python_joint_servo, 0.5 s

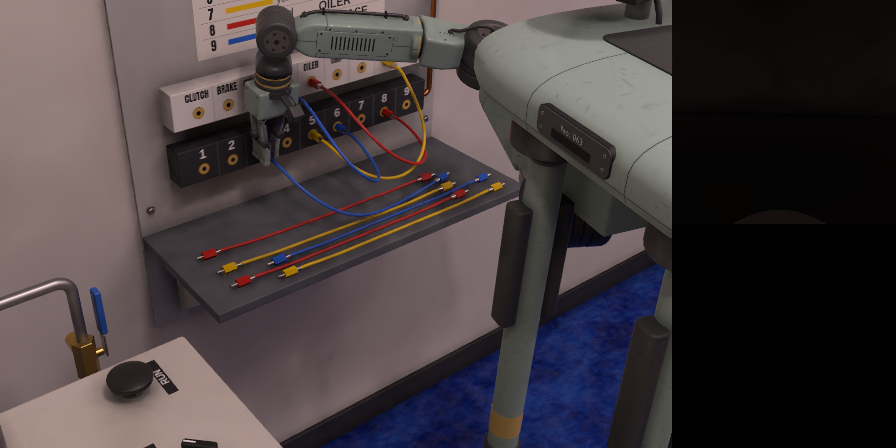R joints 16 106 -84 89 96 -90 58, 737 290 936, 18 5 -98, 28 -96 0, 14. Torso joints 613. Base. Camera -605 657 1637, 80 -30 -53, -35 -94 -1
arm.servo_j([0.274, 1.844, -1.472, 1.558, 1.681, -1.569, 1.018])
arm.gripper.move(0.014)
torso.move(0.613)
base.move(0.000, 0.000, 0.000)

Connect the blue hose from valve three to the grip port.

arm.servo_j([0.287, 1.853, -1.478, 1.576, 1.688, -1.546, 1.025])
arm.gripper.move(0.031)
torso.move(0.614)
